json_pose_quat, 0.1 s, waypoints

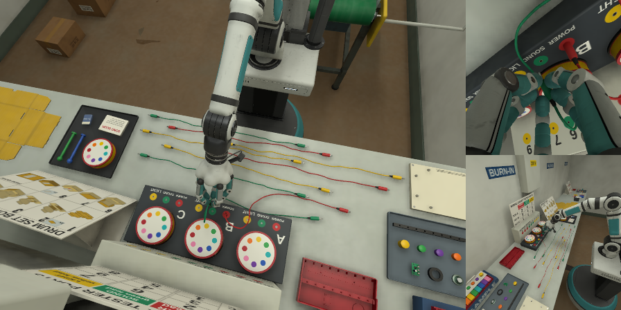R 674 -25 103, 56 -4 -83, 83 1 56, 17, tips 0 -16 147, 15 -5 147, 11 13 147, -11 13 147, -15 -5 147. Base. Camera 808 116 819, -37 -15 -92, -24 97 -6
{"arm": {"position": [0.674, -0.025, 0.103], "rotation": [0.221, 0.676, 0.677, 0.191], "gripper": 0.017, "thumb": [0.000, -0.016, 0.147], "index": [0.015, -0.005, 0.147], "middle": [0.011, 0.013, 0.147], "ring": [-0.011, 0.013, 0.147], "little": [-0.015, -0.005, 0.147]}, "base": [0.000, 0.000, 0.000]}

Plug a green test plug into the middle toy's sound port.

{"arm": {"position": [0.688, -0.021, 0.090], "rotation": [0.226, 0.681, 0.665, 0.207], "gripper": 0.002, "index": [0.015, -0.005, 0.146], "middle": [0.002, 0.012, 0.144], "ring": [-0.002, 0.012, 0.144], "little": [-0.016, -0.005, 0.146]}}
